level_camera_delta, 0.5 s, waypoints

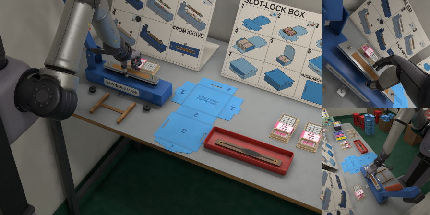R -140 1154 1491, 1 100 0, 50 -1 87, 38, tips 13 15 104, 20 65 105, 5 66 105, -8 34 55. Camera 1239, -2 67 75, 100 3 0

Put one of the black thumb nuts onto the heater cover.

R500474499500494500501t500499500i500500500m501499500r500500501
